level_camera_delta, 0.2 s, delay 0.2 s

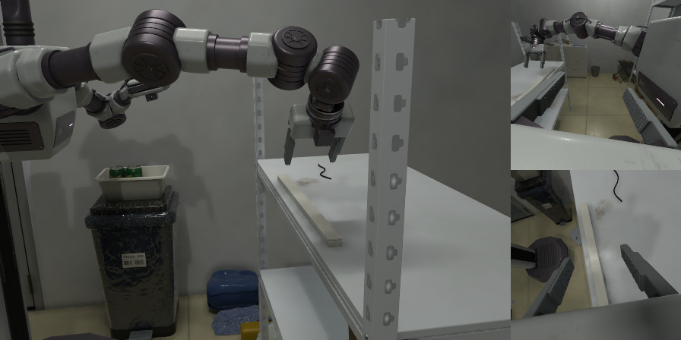R 106 208 909, -9 75 65, 99 0 14, 82. L -305 90 1254, 10 7 -99, -98 20 -9, 104. Camera 312, -1 25 97, 100 3 0

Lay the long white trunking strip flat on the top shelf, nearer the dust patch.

R500537500 L500537500500500500500
